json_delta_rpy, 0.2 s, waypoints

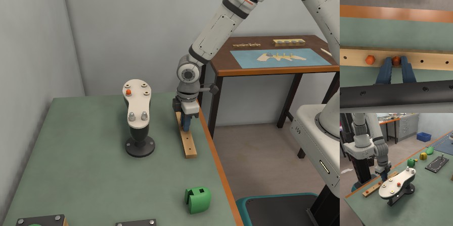R 535 -128 814, 0 -1 -100, -17 99 -1, 17. Camera 666 557 1404, -9 -79 -61, -100 9 2

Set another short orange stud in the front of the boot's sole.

{"arm": {"position": {"x": 2.1, "y": -0.6, "z": 15.7}, "rotation": {"roll": 0.0, "pitch": 0.0, "yaw": 1.0}, "grip": 0.00}}
